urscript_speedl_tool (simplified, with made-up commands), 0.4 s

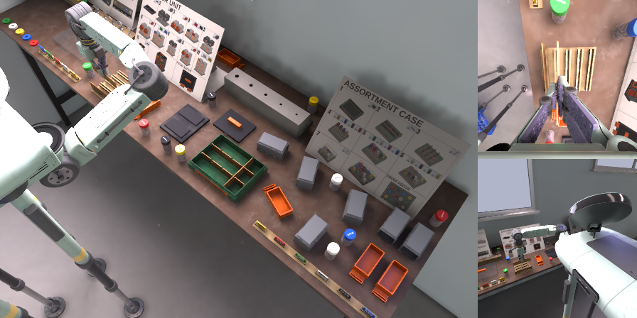R -512 1024 1078, 0 100 0, 69 0 73, 2. Base. Camera 1143, 0 83 56, 100 0 0

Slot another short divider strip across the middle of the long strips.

speedl(in_tool([-0.198, 0.033, -0.041, 0.02, 0.00, 0.50]), a=5)
rq_move(255)
set_base([0.000, 0.000, 0.000])
